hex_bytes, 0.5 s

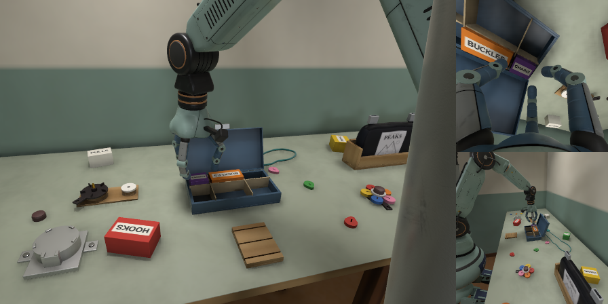R -71 310 542, -3 100 3, -96 -2 -27, 54, tips 0 -53 146, 23 14 147, -23 13 146. Base. Camera 386, 2 44 90, 100 -4 0

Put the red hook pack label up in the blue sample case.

8E48CD73A823810B8C9D2800800800800800800800800800800800800
